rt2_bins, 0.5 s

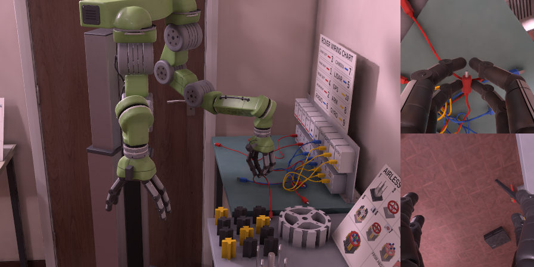R 296 -618 265, 0 0 -100, 100 7 0, 126, tips 18 -74 147, 18 74 147, -18 74 147, -18 -74 147. L 451 54 93, 1 0 -100, -93 37 -1, 3, tips 19 9 146, 18 -9 147, -18 -13 148, -18 13 148. Base. Camera 847 -1629 918, -33 87 -37, 93 36 1

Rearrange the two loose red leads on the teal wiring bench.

0 128 128 128 128 128 128 0 128 128 128 128 128 128 128 128 128 128 128 128 97 152 127 128 128 58 249 128 128 128 128 128 128 128 131 127 128 125 127 128 128 128
